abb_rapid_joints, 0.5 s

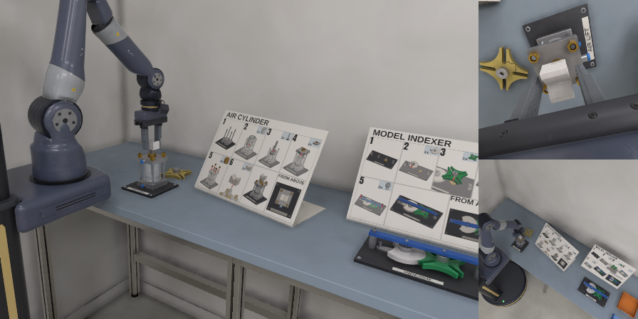R joints 12 20 115 0 45 -102, 367 -67 155, 0 0 -100, -100 1 0, 48. Torso joints 581. Base. Camera -620 -979 523, 83 47 -30, 51 -86 5
MoveAbsJ [12.4,20.4,114.8,0.2,44.9,-102.2], vmax, fine, tool0;
g_MoveTo 48.0;
Set_torso [581.2];
Set_base [0.0,0.0,0.0];

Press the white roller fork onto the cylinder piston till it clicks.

MoveAbsJ [12.4,18.1,113.9,0.2,48.1,-102.0], vmax, fine, tool0;
g_MoveTo 64.3;
Set_base [0.0,0.1,0.0];
